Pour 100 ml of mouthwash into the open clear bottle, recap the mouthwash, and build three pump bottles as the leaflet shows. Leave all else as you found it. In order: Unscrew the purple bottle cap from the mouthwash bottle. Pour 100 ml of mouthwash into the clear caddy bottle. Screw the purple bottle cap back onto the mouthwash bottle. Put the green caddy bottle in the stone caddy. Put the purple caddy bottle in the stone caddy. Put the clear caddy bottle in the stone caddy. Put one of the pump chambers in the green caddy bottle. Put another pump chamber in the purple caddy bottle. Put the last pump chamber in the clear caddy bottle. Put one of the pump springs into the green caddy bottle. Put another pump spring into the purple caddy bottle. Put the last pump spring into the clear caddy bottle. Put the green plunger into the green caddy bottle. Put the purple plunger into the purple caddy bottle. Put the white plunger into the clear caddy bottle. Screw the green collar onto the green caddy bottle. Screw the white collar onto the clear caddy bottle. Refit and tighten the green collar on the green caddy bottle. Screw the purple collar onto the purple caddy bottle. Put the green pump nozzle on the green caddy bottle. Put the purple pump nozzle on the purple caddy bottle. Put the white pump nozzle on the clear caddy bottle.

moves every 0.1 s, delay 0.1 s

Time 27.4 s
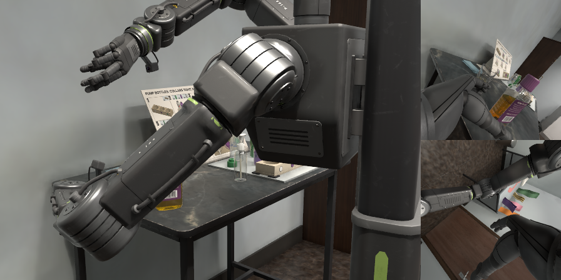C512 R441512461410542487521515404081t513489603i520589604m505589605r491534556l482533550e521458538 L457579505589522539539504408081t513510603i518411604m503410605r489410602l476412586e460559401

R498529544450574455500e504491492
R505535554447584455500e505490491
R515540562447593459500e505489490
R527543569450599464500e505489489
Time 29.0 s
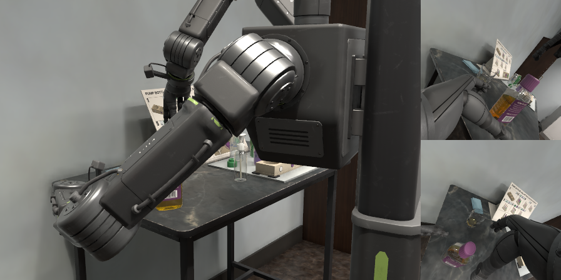C512 R476542517500600500475500597081t513489603i520589604m505589605r491534556l482533550e526449530 L457579505589522539539504408081t513510603i518411604m503410605r489410602l476412586e460559401

hold
R497508499t500502501i500495501m500498500 L499504507t500498501i500502501m500502500r500502500l500501501
R493516498500501500500t500507501i500490501m500492500 L498509512499499501500t500494502i500503501r500504500l500503502
R490521498t500511501i500486501m500488500 L498509512t500475504i500513503m500507501
R490521498t500512501i500488500m500488500 Lt500496501i500502501m500501500
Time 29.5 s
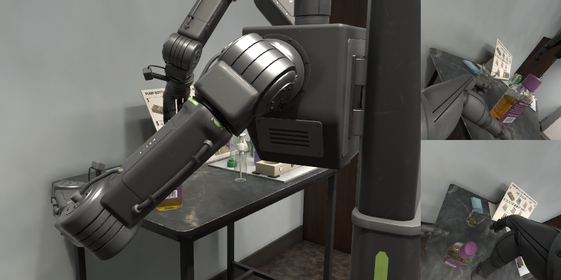C512 R475545516500600500476500597076t513494604i520581605m505585605r491534556l482533550e522452529 L457581507589522539540503408081t513507604i518413605m503412605r490413602l476414587e460560405

R494515498t500512500i500490500m500488500 L501501503500500500500t500504499m500501500
Rt500510500i500496500m500495500
Rt500504500i500497500m500495500
Rt500501500i500499500m500499500
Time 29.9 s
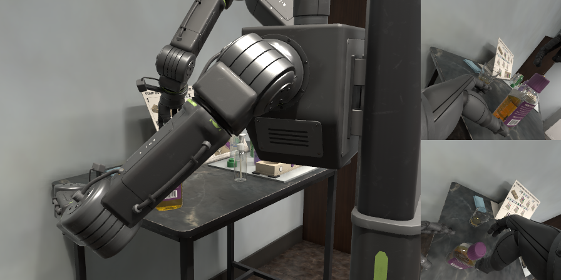C512 R473550516500600500476500597051t513508605i520570606m505572605r491534556l482533550e519454529 L456582508589523539540503408078t513505605i518416606m503414605r490414602l476415587e460560405

Rt501514499i500492500m500492499r500500499l501500499 L501500500
Rt500501500i500499500m500498500r501500500l501500500
Rt500514498i500493499m500492499r500500499
Rt499495500i500503500m500501501r500500501 L503499501
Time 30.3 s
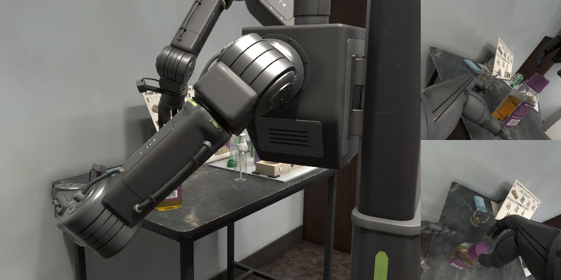C512 R473550516500600500476500597039t513514604i520566605m505567605r492534555l483533550e519454529 L456582508589522539540503408079t512507604i518416606m503414605r490414602l476415588e460560405

Rm500502500 L511499504500501500500
L522500509500502500500
L531500512
Rr500500499 L535500514
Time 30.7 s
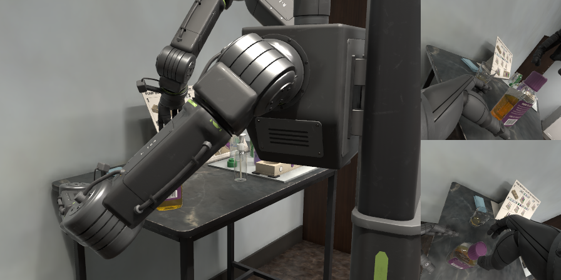C512 R473550516500600500476500597045t512511604i520568606m505569605r492534556l483533550e519454529 L461582511590522538539503408079t512507604i518416606m503414605r490414602l476415588e461561406

L534499514500501501500
L530499513
L521499509
L512499504
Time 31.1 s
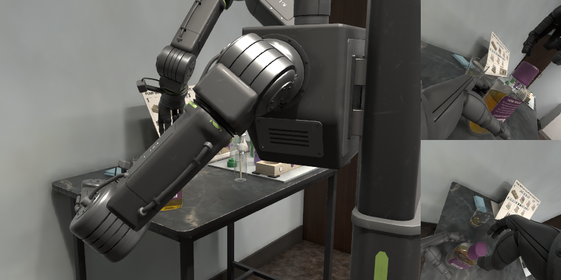C512 R473550516500600500476500597046t512510605i520568606m505569605r492534555l483533550e519454529 L471582515590523537538503407079t512507604i518416606m503414605r490414602l476415588e463563407

L505499501
hold
hold
R501509499 Lt500497500m500502500r500503500l500502501
R500518499e487514503 Lt500492500i500505500m500508500r500508500l500507503
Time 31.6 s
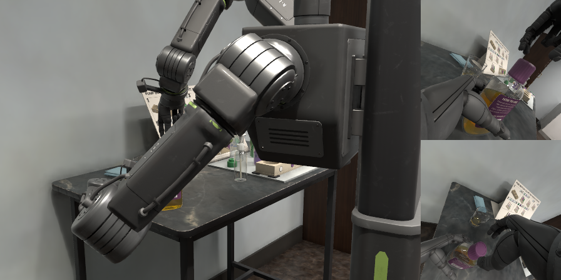C512 R473550516500600500476500597046t512510605i520568606m505569605r492534555l483533550e519454529 L472582515590523537538503407079t512507604i518416606m503414605r490414602l476415588e463563407

R500526499e482522508 Lt500488500i500509500m500511500r500512500l501509504
R500526499e483522508 Lt500489500i500507499m500512500r500512500l501508503
R501519499 Lt500489500m500512500r500512500l500509502
Lt500488500i500505499m500512500r500512500l500512501
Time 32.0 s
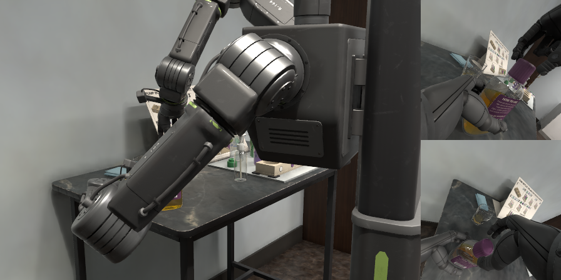C512 R472558515501600500476500597046t512510605i520568606m505569605r492534555l483533550e513460530 L472582515590523537538503407056t513494605i518425606m503427605r490427602l477425592e463563407

Lt500489500i500511500m500512500r500511500l500511500
Lt500495500i500512500m500505500r500505500l500508499
R501500500 L501500500t500503500i500511500m500500499r500499500l500502499
L501501500t501480496i500506499m500506498r500503499
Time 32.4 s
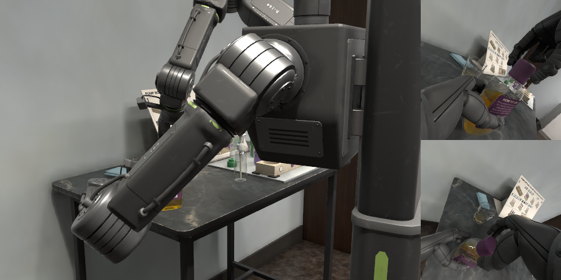C512 R472559515500600500476500597046t512510605i520568606m505569605r492534555l483533550e513461530 L472582515590523537538503407041t513489605i518435606m503435606r489436602l477438592e463563407

Lt504458484i499515496m500512496r500505499l500499500
Lt507446470i499524492m500517495r500508498
Lt506449472i499526492
Lt505449471i500531490m501522493r501509498l500503500
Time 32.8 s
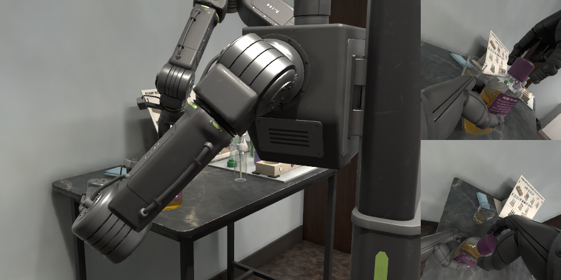C512 R472559515500600500476500597046t512510605i520568606m505569605r492534555l483533550e513461530 L472582515590523537538504407037t514484604i517434605m503435605r489436602l477436591e463563407

Ll500504500
Lt504451472i500531490
R500499502498500500500t500506500i500495500m500495500 Lt502455478i499525493m501518495r501507499
R499499506495499500500t500511500i500489500m500489500e506505519 Lt501461484i498520495m501515496r500505499
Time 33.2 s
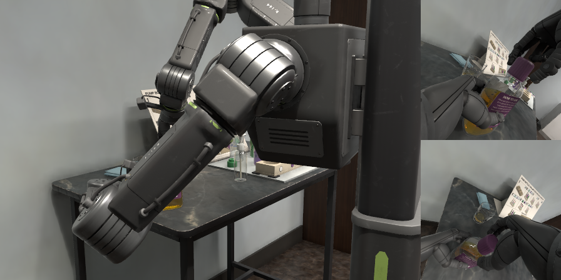C512 R472560515500600500476500597046t512510605i520568606m505569605r492534555l483533550e513461530 L472582515590523537538504407037t515485605i519435605m503436605r490436602l477438592e463563407

R498499507493499500500t500512500i500488500m500488500e508507524 Lt499469490i499516497m500513497r500504500l500502500
R499499506t501505499i500497499m500498499 Lt497477494i499511498m500511498r500503500l500501500
R500499503497500500500t502522493i499490497m500491497r500500498l500500499 Lt496483496i500508499m500509498
Rt505541480i498481493m499482492l500500498 Lt496486497i500507499
